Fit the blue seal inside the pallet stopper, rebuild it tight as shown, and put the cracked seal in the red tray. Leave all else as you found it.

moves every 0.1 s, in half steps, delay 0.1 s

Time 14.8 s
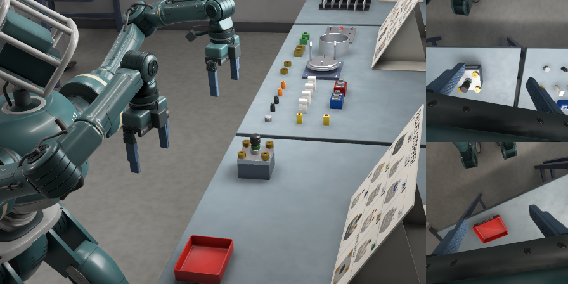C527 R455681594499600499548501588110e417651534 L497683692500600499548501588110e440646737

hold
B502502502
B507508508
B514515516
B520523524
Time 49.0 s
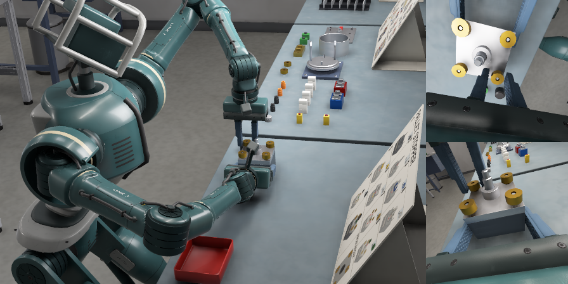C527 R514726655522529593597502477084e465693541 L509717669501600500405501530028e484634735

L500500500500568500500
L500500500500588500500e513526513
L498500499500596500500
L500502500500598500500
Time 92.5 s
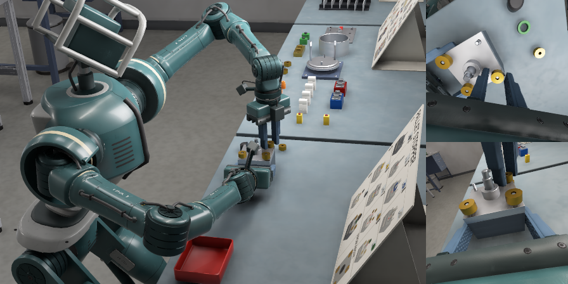C527 R514726655522529593597502477084e465693541 L524716666499600499592501539028e496651735

L500502500500614500500e499496497
L500500500500614500500
L500498500500614500500
L502500501500614500500e500498500
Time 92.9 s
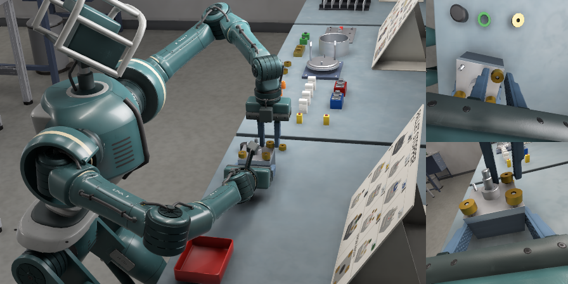C527 R514726655522529593597502477084e465693541 L525716666499600500589501455028e496651735

L500500500500614500500
L498500499500614500500
L500502500500616500500e498498499
L500500500500614500500
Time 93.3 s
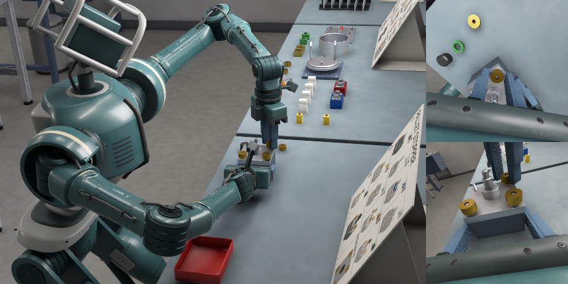C527 R514726655522529593597502477084e465693541 L525716665499600501522501403028e496651734

L500498500500610500500e497498501
L502500501500588500500e497494501
L500500500498564499500
L500500500500534500500
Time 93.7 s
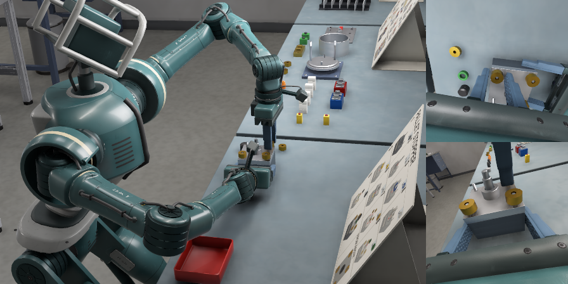C527 R514726655522529593597502477084e465693541 L525716665500600501456501410028e496650735

L500500500500510500472
L500500500
hold
L500500500500500500500
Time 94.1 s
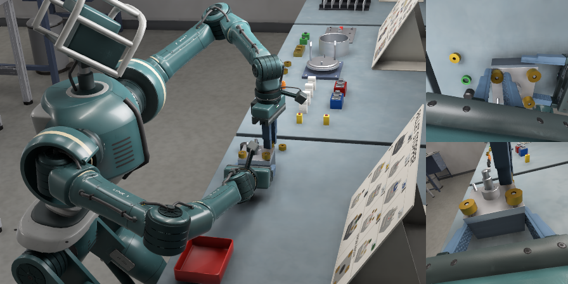C527 R514726655522529593597502477084e465693541 L525716665500600501452501412020e496651735

L500500500500496500500
L500500500500476500500
L500500500500450500500
L500500500500420500500
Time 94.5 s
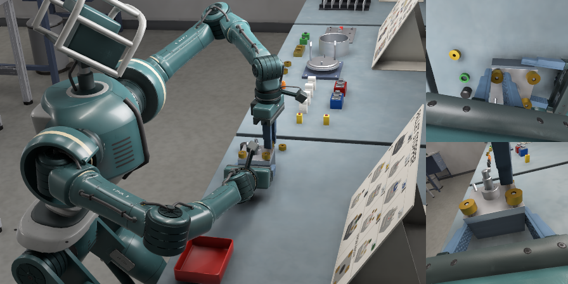C527 R514726655522529593597502477084e465693541 L525716665500600501470501405020e496649734

L498500499500398500500
L498500499500388500500
L498500499500386500500
L498500499500386500500e493482492
